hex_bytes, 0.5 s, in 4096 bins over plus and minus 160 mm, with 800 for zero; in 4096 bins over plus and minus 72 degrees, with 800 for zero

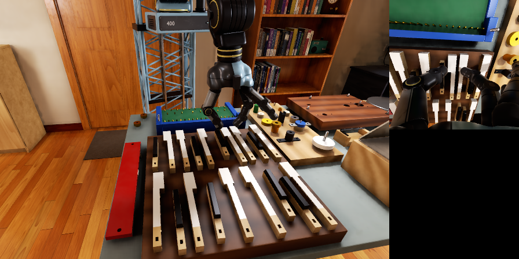R 101 284 532, 8 100 2, 98 -8 17, 30, tips 0 -28 176, 30 125 156, 0 25 178, -30 125 156. Camera 337, 1 51 86, 100 -1 0

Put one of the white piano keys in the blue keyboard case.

81D427722800800801CE2800800800800800800800800800800800800
